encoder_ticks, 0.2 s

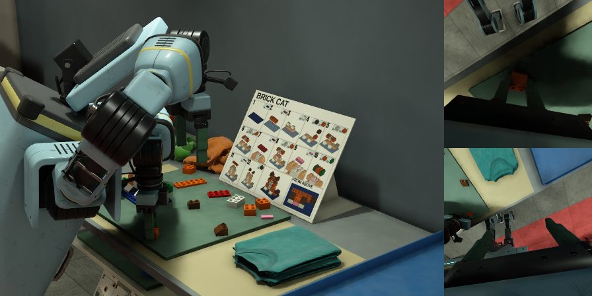R joints 27 125 47 120 -40 101 -129, 317 -294 1139, 0 0 -100, 0 -100 0, 110. L joints 121 13 -94 127 -93 87 -95, 311 8 829, 0 0 -100, 48 88 0, 31. Torso joints 331. Base. Camera -165 -1648 1613, 36 88 -31, 92 -38 -1
2359,3466,2577,3409,1597,3194,582,110,3429,2201,974,3494,988,3035,967,31,331,0,0,2048

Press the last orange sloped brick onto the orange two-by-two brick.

2360,3466,2577,3410,1598,3194,582,110,3440,2206,990,3498,1007,3043,999,0,331,0,0,2048
